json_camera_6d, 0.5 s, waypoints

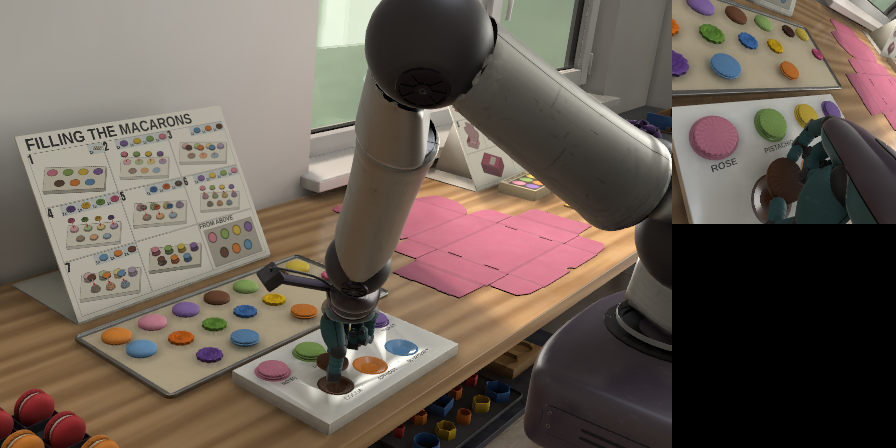R -5 196 1099, -7 93 35, 0 -35 94, 24, tips 16 19 107, 17 73 108, 7 44 68, -10 41 61, -21 40 55. Camera 599, 7 -94 -34
{"arm": {"position": [-0.005, 0.196, 1.099], "rotation": [-0.997, -0.070, -0.025, 0.001, -0.349, 0.937], "gripper": 0.024, "thumb": [0.016, 0.019, 0.107], "index": [0.017, 0.073, 0.108], "middle": [0.007, 0.044, 0.068], "ring": [-0.010, 0.041, 0.061], "little": [-0.021, 0.040, 0.055]}}

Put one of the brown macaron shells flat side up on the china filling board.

{"arm": {"position": [0.001, 0.212, 1.091], "rotation": [-0.997, -0.069, -0.024, 0.002, -0.349, 0.937], "gripper": 0.022, "thumb": [0.016, 0.020, 0.106], "index": [0.017, 0.070, 0.107], "middle": [0.007, 0.044, 0.069], "ring": [-0.010, 0.040, 0.061], "little": [-0.021, 0.040, 0.056]}}
